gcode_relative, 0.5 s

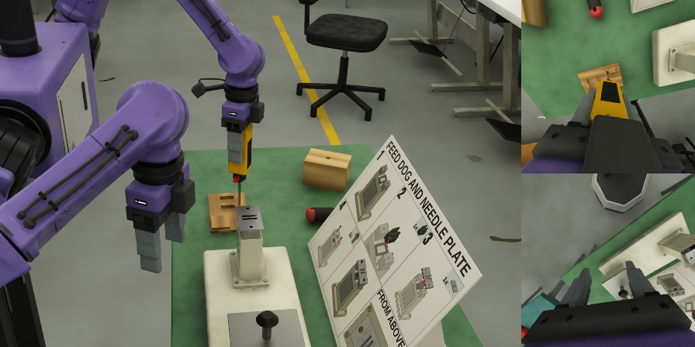R 319 -329 272, 0 0 -100, 36 93 0, 62. L 428 116 183, -1 -1 -100, -35 -94 1, 46. Base. Camera 424 -1017 812, 4 85 -52, 100 -3 2

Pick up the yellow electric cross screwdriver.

T2 G91 G1 X0.1 Y0.7 Z-0.8 A0.0 B0.0 C0.0 S36.6
